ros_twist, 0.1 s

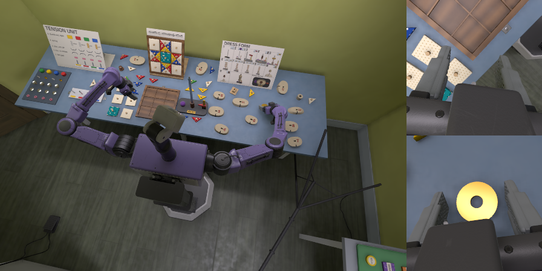R 631 -512 29, 63 29 -72, 42 -91 0, 74. L 440 356 243, 13 -22 -97, -86 -52 0, 58. Base. Camera -170 -205 1331, 35 7 -93, 18 -98 -1

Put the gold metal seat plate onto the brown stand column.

right_twist: {linear: {x: 0.006, y: 0.000, z: -0.001}, angular: {x: 0.00, y: 0.00, z: 0.00}}
right_gripper: {position: 0.074}
left_twist: {linear: {x: 0.000, y: 0.000, z: 0.000}, angular: {x: 0.00, y: 0.00, z: 0.00}}
left_gripper: {position: 0.058}
cmd_vel: {linear: {x: 0.000, y: 0.000}, angular: {z: 0.00}}
